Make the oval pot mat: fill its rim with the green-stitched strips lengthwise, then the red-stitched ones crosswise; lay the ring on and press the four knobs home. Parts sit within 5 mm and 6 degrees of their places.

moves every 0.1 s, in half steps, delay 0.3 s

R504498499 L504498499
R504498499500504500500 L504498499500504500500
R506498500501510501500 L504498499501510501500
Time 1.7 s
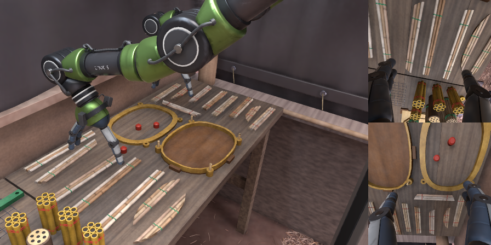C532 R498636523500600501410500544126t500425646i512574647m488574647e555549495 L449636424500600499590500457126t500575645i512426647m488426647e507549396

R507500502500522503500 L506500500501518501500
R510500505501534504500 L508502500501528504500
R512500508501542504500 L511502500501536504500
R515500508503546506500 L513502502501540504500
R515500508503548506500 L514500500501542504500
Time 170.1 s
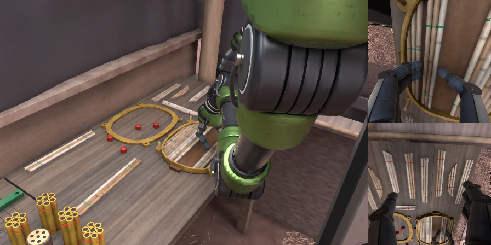C532 R564631562500600499590500456126t500425646i512574647m488574647e581620481 L535666474517598492416519551034t500527645i512475646m488475647e536619384

L504500496
L509498495499500501500t500501500
L512498492497500500500
L513498491
L512498492496500498500
L510498493
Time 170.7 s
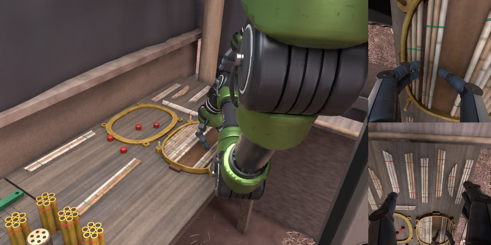C532 R564631562500600499590500456126t500425646i512574647m488574647e581620481 L536666474517598492416518551036t500527645i512474646m488473647e536619384

L509500495
hold
hold
Lt500499500
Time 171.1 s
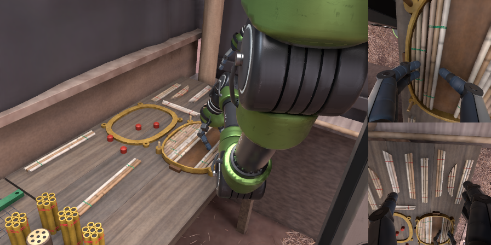C532 R564631562500600499590500456126t500425646i512574647m488574647e581620481 L537665473517598490416520550037t500528645i512474646m488473647e536619384

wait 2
L499490499
L493480501
L483468499501500501500
L469458499503500506500
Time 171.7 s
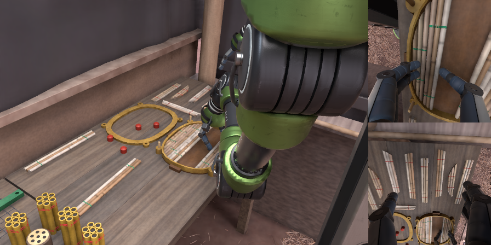C532 R564631562500600499590500456126t500425646i512574647m488574647e581620481 L538665473517598490416520550037t500528645i512474646m488473647e537619384

L446446495507500510500
L422440496508500512500t500501500
L400450495508502512500
L383468495505502509500
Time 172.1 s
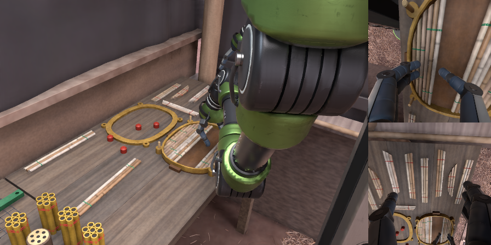C532 R564631562500600499590500456126t500425646i512574647m488574647e581620481 L534660473515598491416518551036t500527645i512474646m488473647e536618385

L374484494504502507500
L370494493503502506500
L369498491503502506500
L369500491
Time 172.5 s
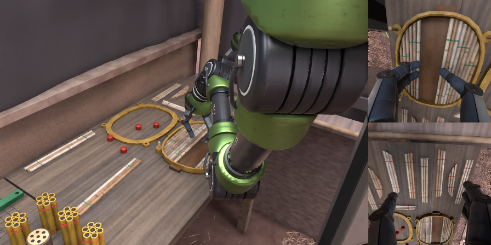C532 R564631562500600499590500456126t500425646i512574647m488574647e581620481 L517654473510599495415512552037t500528645i512474646m488473647e531619384

L369502491504502504500
L369502491
L369502491503502506500
L369500494
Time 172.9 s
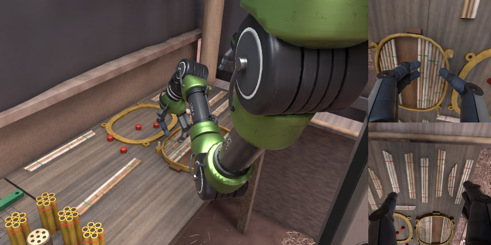C532 R564631562500600499590500456126t500425646i512574647m488574647e581620481 L496654472508600496416509553037t500528645i512474646m488473647e524618384

L369500494503502506500
L370500493
L369500491504502504500
L369500491
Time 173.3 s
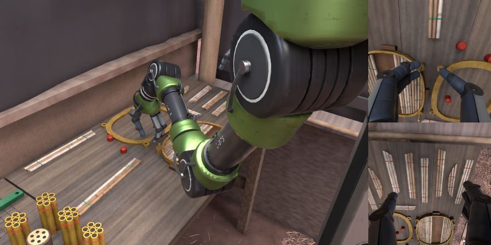C532 R564631562500600499590500456126t500425646i512574647m488574647e581620481 L476654472506600496416507554037t500528645i512474646m488473647e516616385

L367498493504500504500
L369498494504500504500
L369498494503502506500
L369500494503502506500
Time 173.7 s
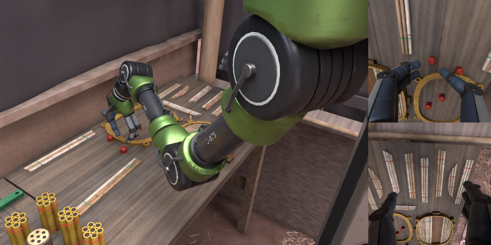C532 R564631562500600499590500456126t500425646i512574647m488574647e581620481 L455655471505600498416505555037t500528645i512474646m488473647e507612388

L370502493
L372504491504502504500
L372506491
L376510490504502504500
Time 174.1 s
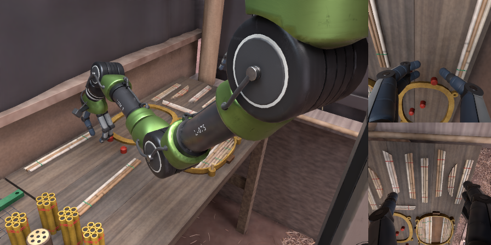C532 R564631562500600499590500456126t500425646i512574647m488574647e581620481 L434655470503600498417503555037t500528645i512474646m488473647e497605391

L394526492
L499502499497500494500i500499500
L501502499
hold
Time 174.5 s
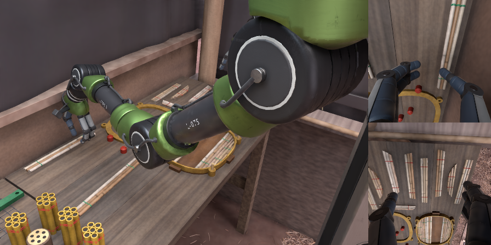C532 R565631562500600499590500456126t500425646i512574647m488574647e581620481 L424656470500600500417500556037t500528645i512474646m488473647e492602392

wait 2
L499502493t500508500i500492500m500492500
L495504486t500505500i500495500m500495500
L487510477t500512500i500488500m500488500
L481512468t500503500i500496500m500496500
